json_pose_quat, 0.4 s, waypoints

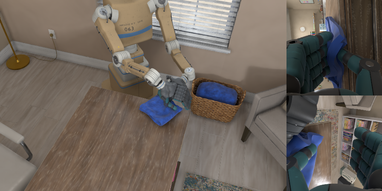R 839 -35 857, 51 51 -70, 48 50 72, 85, tips 0 -57 181, 43 54 184, 14 54 184, -14 54 184, -43 54 184. L 704 -63 802, 34 -93 -14, -5 13 -99, 7, tips 0 17 178, 43 -15 182, 14 -15 182, -14 -15 182, -43 -15 182. Camera 1728 -751 2145, -61 31 -73, 45 89 0
{"right": {"position": [0.839, -0.035, 0.857], "rotation": [0.153, 0.348, 0.852, 0.359], "gripper": 0.085, "thumb": [0.000, -0.057, 0.181], "index": [0.043, 0.054, 0.184], "middle": [0.014, 0.054, 0.184], "ring": [-0.014, 0.054, 0.184], "little": [-0.043, 0.054, 0.184]}, "left": {"position": [0.704, -0.063, 0.802], "rotation": [0.112, -0.130, 0.744, -0.646], "gripper": 0.007, "thumb": [0.000, 0.017, 0.178], "index": [0.043, -0.015, 0.182], "middle": [0.014, -0.015, 0.182], "ring": [-0.014, -0.015, 0.182], "little": [-0.043, -0.015, 0.182]}}

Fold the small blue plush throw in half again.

{"right": {"position": [0.840, -0.034, 0.854], "rotation": [0.154, 0.348, 0.851, 0.361], "gripper": 0.089, "thumb": [0.000, -0.060, 0.181], "index": [0.043, 0.055, 0.184], "middle": [0.014, 0.055, 0.184], "ring": [-0.014, 0.055, 0.184], "little": [-0.043, 0.055, 0.184]}, "left": {"position": [0.699, -0.063, 0.802], "rotation": [0.112, -0.130, 0.745, -0.645], "gripper": 0.000, "thumb": [0.000, 0.007, 0.174], "index": [0.043, -0.011, 0.181], "middle": [0.014, -0.011, 0.181], "ring": [-0.014, -0.011, 0.181], "little": [-0.043, -0.011, 0.181]}}
